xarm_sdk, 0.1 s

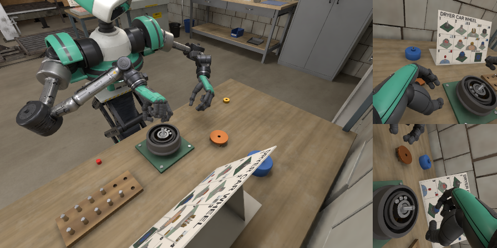R 517 -104 1023, 38 -38 -84, 83 55 12, 16, tips 17 25 106, 17 68 107, 6 43 74, -10 40 66, -22 39 59. L 510 102 993, 0 -74 -67, -100 0 0, 28, tips 15 -25 124, 24 -68 125, 6 -68 125, -10 -41 66, -22 -40 60. Base. Camera 942 -367 1471, -53 51 -68, 69 72 0
right.set_servo_cartesian([517.2, -104.2, 1023.5, 171.8, 31.5, 119.3])
right.set_gripper_position(141)
right.move_thumb(16.8, 25.0, 106.4)
right.move_index(17.2, 68.5, 107.5)
right.move_middle(6.4, 43.3, 74.5)
right.move_ring(-9.9, 40.4, 65.7)
right.move_little(-21.6, 38.8, 59.1)
left.set_servo_cartesian([510.2, 102.4, 993.0, -180.0, -48.1, -90.0])
left.set_gripper_position(245)
left.move_thumb(14.6, -25.3, 124.5)
left.move_index(23.6, -67.9, 125.4)
left.move_middle(6.1, -68.1, 125.2)
left.move_ring(-10.1, -40.5, 65.6)
left.move_little(-21.7, -39.5, 59.5)
base.move(0.0, 0.0, 0.0)

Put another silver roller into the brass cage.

right.set_servo_cartesian([525.0, -130.3, 1026.3, 174.8, 17.2, 113.5])
right.set_gripper_position(143)
right.move_thumb(16.8, 24.9, 106.4)
right.move_index(17.4, 69.1, 108.1)
right.move_middle(6.4, 43.6, 74.1)
right.move_ring(-9.9, 40.3, 65.4)
right.move_little(-21.4, 38.8, 59.1)
left.set_servo_cartesian([510.3, 102.5, 992.8, -180.0, -48.1, -90.0])
left.set_gripper_position(249)
left.move_thumb(14.6, -25.4, 124.5)
left.move_index(23.6, -67.8, 125.5)
left.move_middle(5.8, -67.3, 125.4)
left.move_ring(-10.1, -40.5, 65.0)
left.move_little(-21.5, -39.5, 59.5)
base.move(0.2, -0.1, 0.0)
